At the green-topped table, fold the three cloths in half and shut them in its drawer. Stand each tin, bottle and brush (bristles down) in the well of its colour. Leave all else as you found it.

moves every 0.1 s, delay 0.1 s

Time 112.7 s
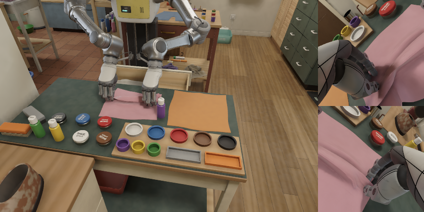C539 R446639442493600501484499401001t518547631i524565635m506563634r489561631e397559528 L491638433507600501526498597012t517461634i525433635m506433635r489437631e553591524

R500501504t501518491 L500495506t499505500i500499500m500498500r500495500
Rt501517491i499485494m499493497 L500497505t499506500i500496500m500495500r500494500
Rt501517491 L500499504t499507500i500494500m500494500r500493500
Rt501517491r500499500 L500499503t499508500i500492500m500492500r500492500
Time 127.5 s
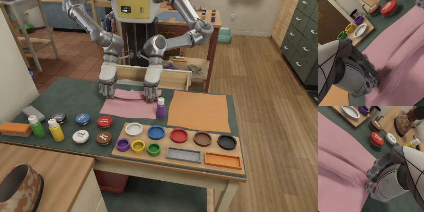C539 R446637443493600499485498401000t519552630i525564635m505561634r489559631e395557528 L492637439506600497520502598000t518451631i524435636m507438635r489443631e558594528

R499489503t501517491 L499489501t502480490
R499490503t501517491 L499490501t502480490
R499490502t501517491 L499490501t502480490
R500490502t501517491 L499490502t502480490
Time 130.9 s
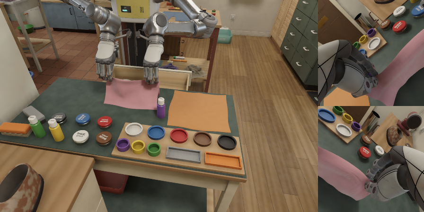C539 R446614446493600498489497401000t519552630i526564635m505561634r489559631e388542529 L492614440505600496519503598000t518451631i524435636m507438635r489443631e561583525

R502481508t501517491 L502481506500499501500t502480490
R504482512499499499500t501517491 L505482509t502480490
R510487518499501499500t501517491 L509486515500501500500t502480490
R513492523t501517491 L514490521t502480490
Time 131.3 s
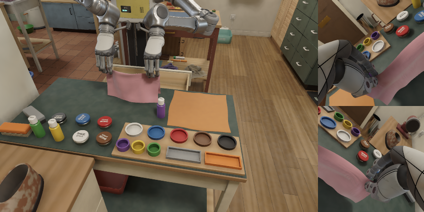C539 R447606449495600497491497400000t519552630i526564635m505561634r489559631e386537530 L493607442504600496518504598000t518451631i524435636m507438635r489443631e562579525

R516494525500502500500t501517491 L516494524500501501500t502480490
R516496525501502500500t501517491 L517495523500501501500t502480490
R517498525501502499500t501517491 L517497523501502501500t502480490
R516500524t501517491 L517500523t502480490
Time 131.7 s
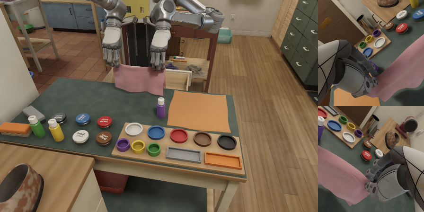C539 R454604458495600497488496401000t519552630i526564635m505561634r489559631e387532531 L500604451503600495519505598000t519451631i524435636m507438635r489443631e572579530

R517501523500501500500t501517491 L518502522t502480490e523496517
R519503523500501500500t501517491 L519503522t502480490e521497517
R520505523t501517491 L519504521t502480490e520499518
R519506521t501517491 L519506520t502480490
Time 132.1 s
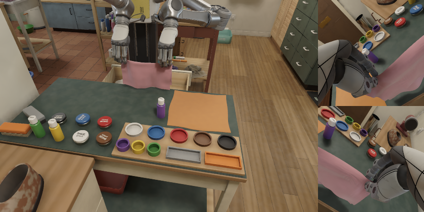C539 R461605468496600497486496401000t519552630i526564635m505561634r489559631e390531531 L508604460503600495521504598000t519451631i524435636m507438635r489443631e582578538

R519507520t501517491 L519507520t502480490
R519508520t501517491 L519507519t502480490
R517507518t501517491 L517507517t502480490
R515506515t501517491 L515506515t502480490
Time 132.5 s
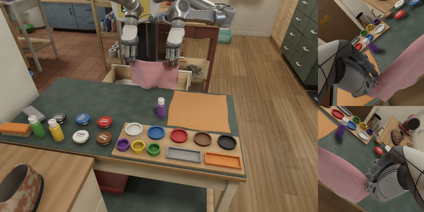C539 R470608476496600497486496401000t519552630i526564635m505561634r489559631e396531530 L516608468503600495521504598000t519451631i524435636m507438635r489443631e591577547

R511504511t501517491 L510504512t502480490
R507502508t501517491 L507502508t502480490
R503500505t501517491 L502501504t502480490
Rt501517491 L500500502t502480490
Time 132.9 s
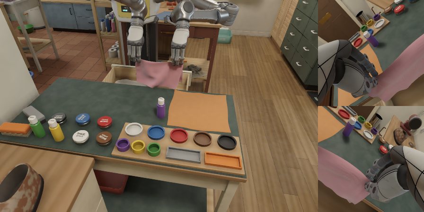C539 R475610481496600497486496401000t519552630i526564635m505561634r489559631e401532530 L521610473503600496521504598000t519451631i524436636m507438635r489443631e595576553

Rt501517491 Lt502480490
R499499501t501517491 Lt502480490
Rt501517491 Lt502480490
Rt501517491 Lt502480490
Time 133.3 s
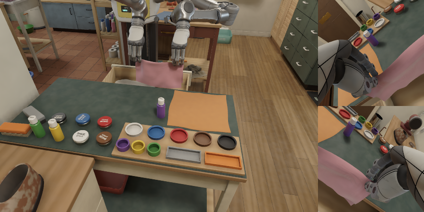C539 R476610481496600497486497401000t519552630i526564635m505561634r489559631e401532530 L522610473503600496521503598000t519451631i524436636m507438635r489443631e596576553

Rt501517491 Lt502480490
Rt501517491 Lt502480490
Rt501517491 Lt502480490
Rt501517491 Lt502480490
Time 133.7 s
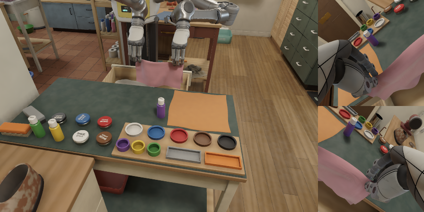C539 R476610481496600497486497401000t519552630i526564635m505561634r489559631e401532530 L522610473503600496521503598000t519451631i524436636m507438635r489443631e596576553

Rt501517491 Lt502480490
Rt501517491 Lt502480490
Rt501517491 Lt502480490
Rt501517491 Lt502480490
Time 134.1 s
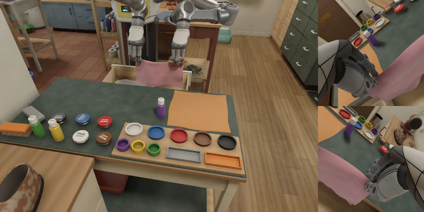C539 R476610481496600497486497401000t519552630i526564635m505561634r489559631e401532530 L522610473503600496521503598000t519451631i524436636m507438635r489443631e596576553

Rt501517491 Lt502480490
Rt501517491 Lt502480490
Rt501517491 Lt502480490
Rt501517491 Lt502480490
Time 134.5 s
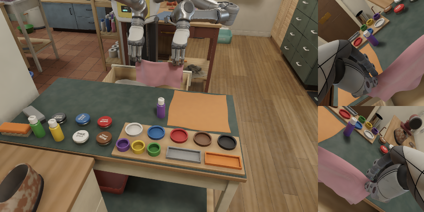C539 R476610481496600497486497401000t519552630i526564635m505561634r489559631e401532530 L522610473503600496521503598000t519451631i524436636m507438635r489443631e596576553

Rt501517491 Lt502480490
Rt501517491 Lt502480490
Rt501517491 Lt502480490
Rt501517491 Lt502480490
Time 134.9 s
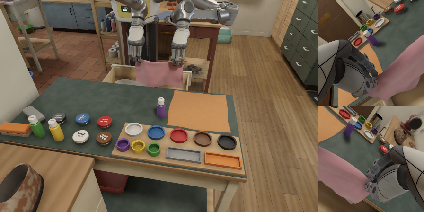C539 R476610481496600497486497401000t519552630i526564635m505561634r489559631e401532530 L522610473503600496521503598000t519451631i524436636m507438635r489443631e596576553

Rt501517491 Lt502480490
Rt501517491 Lt502480490
Rt501517491 Lt502480490
Rt501517491 Lt502480490
Rt501517491 Lt502480490
Rt501517491 Lt502480490
Rt501517491 Lt502480490
Rt501517491 Lt502480490
Rt501517491 Lt502480490
Rt501517491 Lt502480490
R499502501t501517491 L499502501t502480490
R499506501t501517491 L499506501t502480490
R499512501t501517491 L500511500t502480490
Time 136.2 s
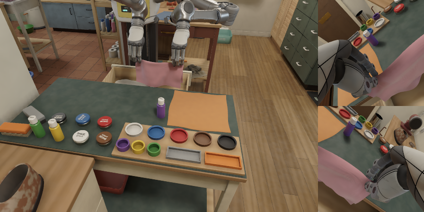C539 R476611481496600497486497401000t519552630i526564635m505561634r489559631e401532530 L522611473503600496521503598000t519451631i524436636m507438635r489443631e596577553

R499517500t501517491 L500516500t502480490
R499521500t501517491 L499521500t502480490
R499524500t501517491 L499524500t502480490
R499525500t501517491 L499525500t502480490
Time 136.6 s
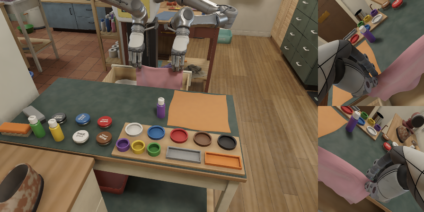C539 R476619481496600497486497401000t519552630i526564635m505561634r489559631e402536529 L522619472503600496521503598000t519451631i524436636m507438635r489443631e595581554

R499526500t501517491 L499526500t502480490
R499525501t501517491 L499525501t502480490
R499525502t501517491 L500525501t502480490
R500521503t501517491 L499522503t502480490
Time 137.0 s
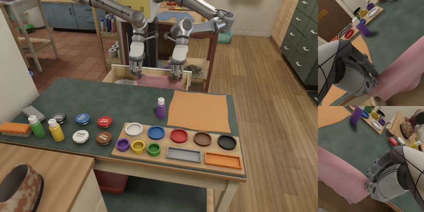C539 R475630480496600497486497401000t519552630i526564635m505561634r489559631e404543528 L522630472503600496521503598000t519451631i524436636m507438635r489443631e594587556

R500517505t501517491 L500517505t502480490
R500514507t501517491e500514500 L500513507t502480490
R501513509t501517491 L500512508t502480490e502505506
R501512509t501517491 L501512509t502480490
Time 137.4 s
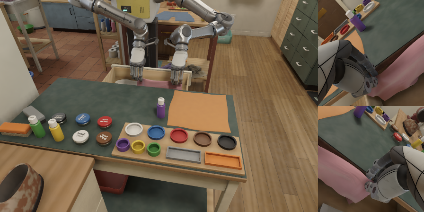C539 R476638482496600497486497401000t519552630i526564635m505561634r489559631e405548528 L522638474503600496521503598000t519451631i524435636m507438635r489443631e593592558

R501512509t501517491 L502511510t502480490
R501512510t501517491 L501512511t502480490
R501511511t501517491 L501511510t502480490
R501510511t501517491 L501511510t502480490
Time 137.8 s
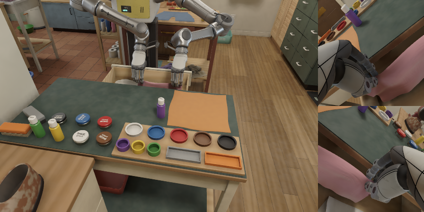C539 R477644486496600497486496401000t519552630i526564635m505561634r489559631e406552528 L523643477503600496521504598000t519451631i524435636m507438635r489443631e595594562

R501509510t501517491 L501510510t502480490
R501509510499500500500t501517491 L501509511499500500500t502480490
R501508511t501517491 L501508511t502480490
R501508511t501517491 L501508510t502480490
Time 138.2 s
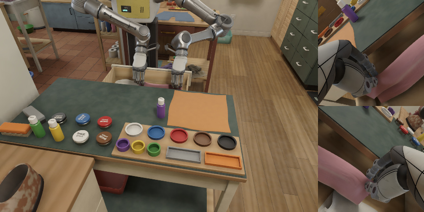C539 R477648490496600496486496401000t519552630i526564635m505561634r489559631e408555528 L523648481503600495521504598000t519451631i524435636m507438635r489443631e596596566

R501507510t501517491 L501508510t502480490
R501507510t501517491 L501509511t502480490
R501507511499500500500t501517491 L501509511499500500500t502480490
R501508511t501517491 L501508511t502480490
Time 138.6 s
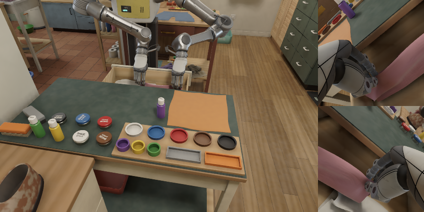C539 R478651494496600496486496401000t519552630i526564635m505561634r489559631e409557528 L524652485503600495521505598000t519451631i524435636m507438635r489443631e597599569

R501507511t501517491 L501508511t502480490
R501506511t501517491 L501508511t502480490
R501506512t501517491 L501508511t502480490
R501506512499500500500t501517491 L501507512499500500500t502480490
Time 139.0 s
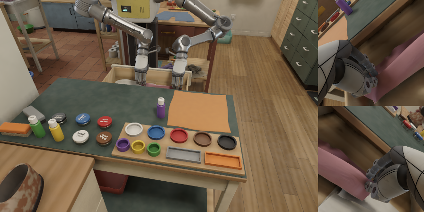C539 R479654498496600495486495401000t519552630i526564635m505561634r489559631e410559528 L525655489503600494521505598000t519451631i525435636m507438635r489443631e597601573

R502506512t501517491 L502507512t502480490
R502505512t501517491 L502507512t502480490
R501505512t501517491 L502507512t502480490
R501505511499500500500t501517491 L501506511499500500500t502480490
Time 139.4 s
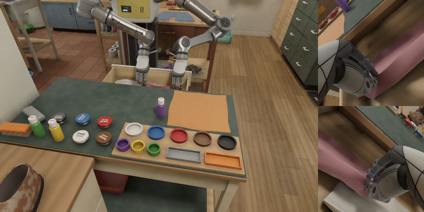C539 R480657503496600494486494401000t519552630i526564635m505561634r489559631e412561529 L526659494502600493521506598000t519451631i525435636m507438635r489443631e598602578

R501504510t501517491 L501505510t502480490
R501503509t501517491 L501504508t502480490
R500501506t501517491 L500503506t502480490
R500500504t501517491 Lt502480490
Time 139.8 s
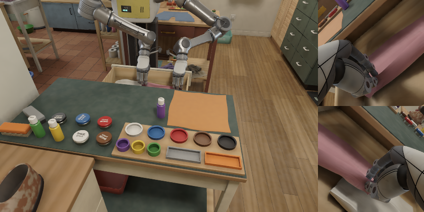C539 R480659506496600494486493401000t519552630i526564635m505561634r489559631e414562529 L526661498502600492521507598000t519451631i525435636m507438635r489443631e599604582

Rt501517491 L499500502t502480490
Rt501517491 Lt502480490
Rt501517491 Lt502480490
Rt501517491 Lt502480490
Rt501517491 Lt502480490
R499499500t501517491 Lt502480490
Rt501517491 Lt502480490
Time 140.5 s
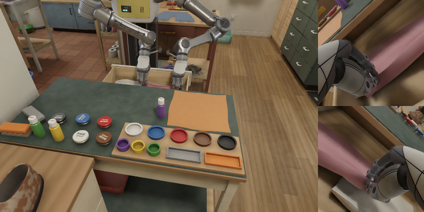C539 R480660507496600494486493401000t519552630i526564635m505561634r489559631e414562529 L526662498502600492521507598000t519451631i525435636m507438635r489443631e599604583

Rt501517491 Lt502480490
Rt501517491 Lt502480490
Rt501517491 Lt502480490
Rt501517491 Lt502480490
Rt501517491 Lt502480490
Rt501517491 Lt502480490
Rt501516493i497485495m501494498 L500499502t501482491i498519493
R500499504t500507497i498489497m501497499r500502500 L500499504t500491497i499513496m499505498r500498500e503496500
R500499507t498491503i499498500m501503501r500506500 L500498506t498505502i499504499m500499500r500493500
R501499508t497483504i500504500m500507501r500509500 L500498508t497515503i499496499m500494500r500492499
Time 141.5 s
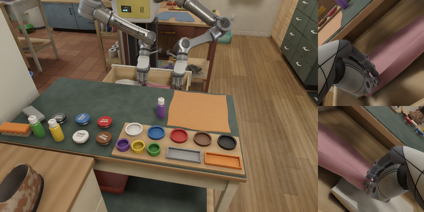C539 R480660507496600494486493401000t519551630i525564635m506561634r489560631e414562529 L526662499502600492521507598000t518452631i526436636m507439635r489443631e600604583

R501499509i500501500m500504501r500504500 L501499509t498512503i499498500m500497500r500494500
R501499509t498487502i500505501m500505501r500504500 L501499509t498511502i500494501m500495501r500494500
R500499509t499496500i500501500m500501500r500501500 L501499509t499503500i500498500m500498500r500497500
R500499509t499496500i500504500m500504500r500504500 L500499509t499504500i500495500m500495500r500495500
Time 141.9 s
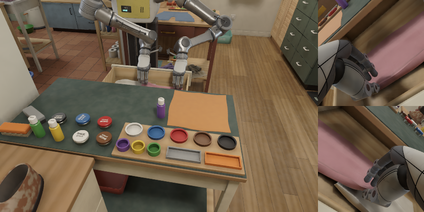C539 R481659510496600494486493401016t516534634i525566635m506567635r489567631e415562529 L527662502502600492521507598015t516465635i524434635m506434635r489434631e601603585

R500499509t500499500i500502500m500501500r500502500 L500499508t500501500i500499500m500499500r500499500
R501499507t499496500i500505500m500504500r500504500 L500498507t499504500i500496500m500497500r500496500
R500498505t499494500i500507500m500507500r500507500 L500498506t499506500i500494500m500494500r500494500
R500496504t499491500i500509500m500510500r500510500 L500496504t499509500i500491500m500491500r500491500
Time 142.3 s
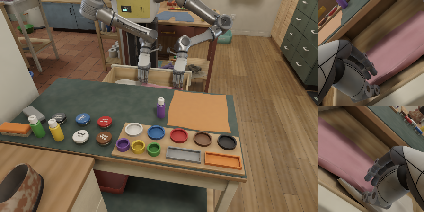C539 R481659513496600494486493401023t515531634i525570635m506570635r489570631e416563529 L527662505502600492521507598021t515468634i524431635m506431635r489430631e602602587

R500493502t499491500i500509500m500509500r500509500 L500493502t498510499i500490500m500490500r500490500
R500488501 L500488501t498510499
R499480500 L500481501t499509500
R498471499 L499471500t499508500
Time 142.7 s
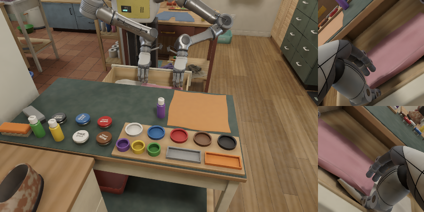C539 R482657514496600494486493401043t514521634i525580635m506581635r489581631e416561529 L527659506502600493521507598041t514476634i524420635m507420635r489419631e602601587

R498465497e492480498 L498464498e504489494
R499461496 L498460496t500501500e507474486
R498461495 L498461495t500497500e508467482
R498465496 L499464495500500500500
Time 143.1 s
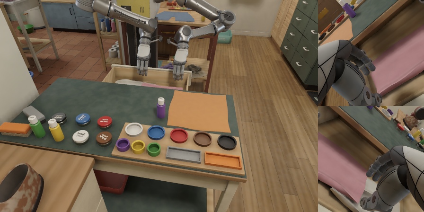C539 R481643513496600493486493401045t514520634i525581635m506581635r489582631e412552528 L527646505502600492521507598049t513484634i525419635m507419635r489418631e605593583

R499471497 L499470497t500497500
R500479498 L499478498
R499487499 L499486499
R499494500
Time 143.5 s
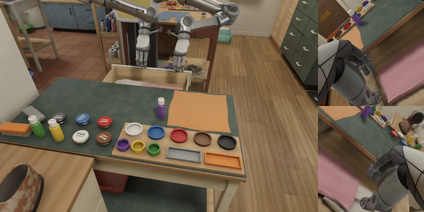C539 R481631511496600494486493401045t514520634i525581635m506581635r489582631e410543529 L527633503502600492521507598046t514480634i525419635m507419635r489418631e607583579

hold
hold
hold
B500504500
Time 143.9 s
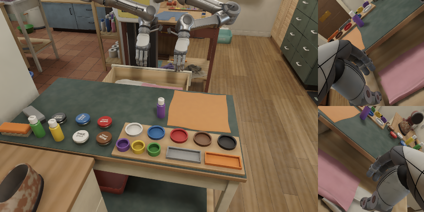C539 R481629511496600494486493401045t514520634i525581635m506581635r489582631e410542529 L527632503502600492521507598045t514480634i525419635m507419635r489418631e607583578

B500512500
B500522500
L502500500 B500531500
B500540501
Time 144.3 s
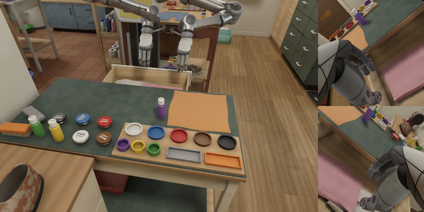C539 R487629510496600494486493401045t514520634i525581635m506581635r489582631e414542528 L533632502502600492521507598045t514480634i525419635m507419635r489418631e612582578

B500548501
B500554501
B500558500
B500562500
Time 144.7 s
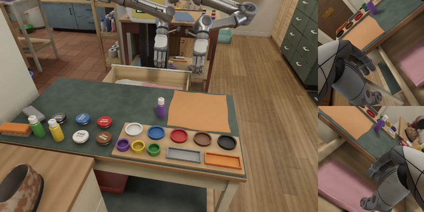C539 R508630507496600494486493401045t514520634i525581635m506581635r489582631e434542525 L554632498502600492520507598045t514480634i525419635m507419635r489418631e631582575

B500563501
B500562501
B500559501
B500555501
